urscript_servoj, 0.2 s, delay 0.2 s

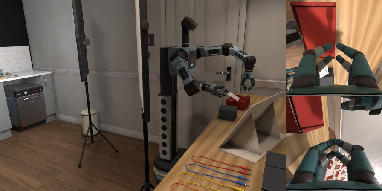R joints 40 30 -102 122 -46 -102 97, 412 -62 960, 98 -6 -17, 17 -2 99, 0, tips 19 -4 130, 19 8 130, -19 7 130, -19 -4 130. L joints 99 13 -113 68 -74 74 46, 550 57 979, 0 0 -100, 99 -10 0, 9, tips 19 13 131, 19 -13 131, -19 -13 131, -19 13 131. Torso joints 754. Base. Camera 710 -1806 1392, -50 83 -25, 86 51 -4
servoj([0.6981, 0.5165, -1.7819, 2.1267, -0.7949, -1.7877, 1.6935]) # right
rq_move(255) # right
set_thumb([0.019, -0.004, 0.130]) # right
set_index([0.019, 0.008, 0.130]) # right
set_middle([-0.019, 0.007, 0.130]) # right
set_ring([-0.019, -0.004, 0.130]) # right
servoj([1.7300, 0.2232, -1.9666, 1.1942, -1.2922, 1.2982, 0.8000]) # left
rq_move(234) # left
set_thumb([0.019, 0.013, 0.131]) # left
set_index([0.019, -0.013, 0.131]) # left
set_middle([-0.019, -0.013, 0.131]) # left
set_ring([-0.019, 0.013, 0.131]) # left
set_torso([0.754])
set_base([0.000, 0.000, 0.0000])

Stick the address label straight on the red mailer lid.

servoj([0.6978, 0.4404, -1.7537, 2.0815, -0.7558, -1.7932, 1.6651]) # right
rq_move(254) # right
set_thumb([0.019, 0.007, 0.125]) # right
set_index([0.019, -0.009, 0.121]) # right
set_middle([-0.019, -0.010, 0.121]) # right
set_ring([-0.019, 0.011, 0.121]) # right
servoj([1.7307, 0.2239, -1.9661, 1.1953, -1.2917, 1.2985, 0.8001]) # left
set_ring([-0.019, 0.012, 0.132]) # left
set_base([0.000, 0.000, -0.0001])
